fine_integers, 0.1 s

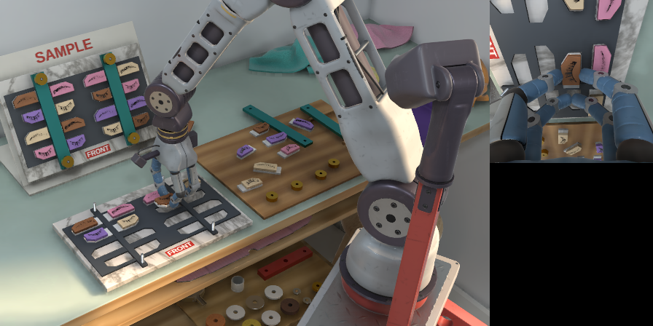R 753 -24 51, -1 -7 -100, 90 -43 2, 19, tips 18 -17 146, 18 18 146, -18 7 143, -18 -7 143. Base. Camera 94 1056 1051, 34 -73 -59, -89 -46 5
75263,-2367,5050,26120,16487,-623,1904,1828,-1748,14634,1842,1756,14637,-1842,682,14272,-1842,-658,14281,0,0,0

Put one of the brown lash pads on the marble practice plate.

75320,-2457,3650,26131,16375,-466,440,1828,-848,14334,1842,365,14140,-1842,413,14175,-1842,-387,14184,8,14,1
